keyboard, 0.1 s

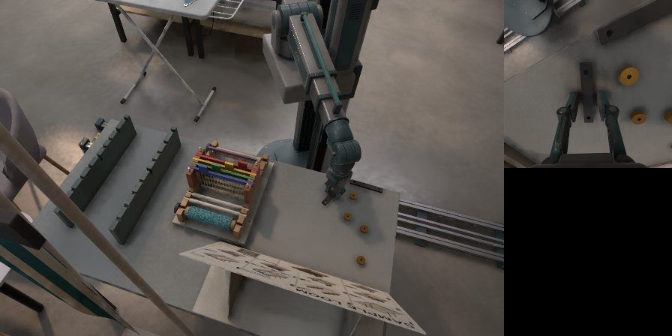R 284 1092 691, 0 100 0, 74 0 -67, 32. Base. Camera 1109, -1 81 59, 100 1 0

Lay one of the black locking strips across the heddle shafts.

> x32
